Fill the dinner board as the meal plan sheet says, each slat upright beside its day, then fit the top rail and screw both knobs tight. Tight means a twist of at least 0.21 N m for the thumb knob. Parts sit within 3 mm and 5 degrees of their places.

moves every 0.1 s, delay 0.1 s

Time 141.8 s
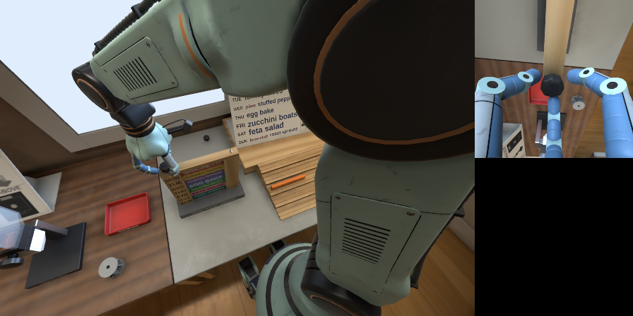C555 R452604315500600500512500401038t500473647i523514647m477514647e523511277

R500500500500448500500
R500500500501452500500
R500500500501469500500
hold
hold
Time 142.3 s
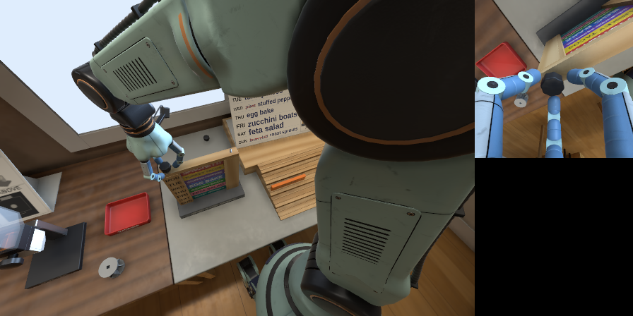C555 R452604315500600500577500437038t500473647i523514647m477514647e523511277

R500500500500500500500
hold
Rt500506500i494496500m505497500
Rt500503499i497498499m502499499
Rt500507497i491494496m509495496
Rt500501500i495497500m504497500
Rt500498501i498498501m501499501
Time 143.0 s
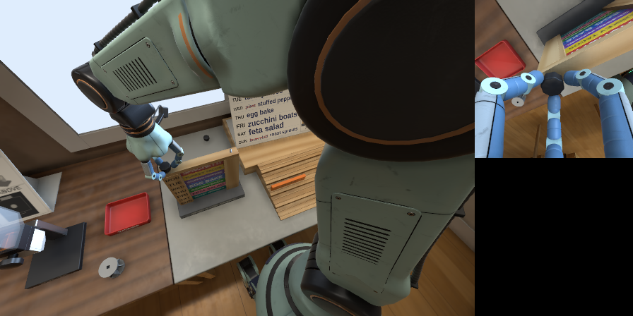C555 R452604315500600500577500437026t500478646i517510645m483510645e523511277

Rt500501500i499499500m500500501
Rt500509496i491495494m508495495
Rt500511495i488493492m511493493
R500500500500504500500t500508497i491494495m508495496
R500499500500523500500t500509496i489493494m509494495
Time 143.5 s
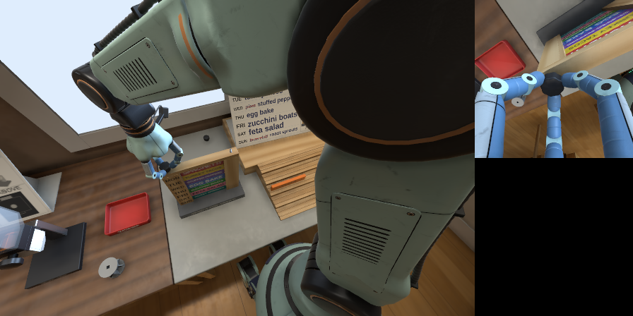C555 R452604315500600500576500435023t500478645i516510645m484510645e523511277

R500499500499544500500
R500500500499554500500t500510496m510494495
R501499500500555500500t500511496i487492493m512492494
R501499500500555500500t500513494i485490491m514491492
R501500500500555500500i484490491m515490491
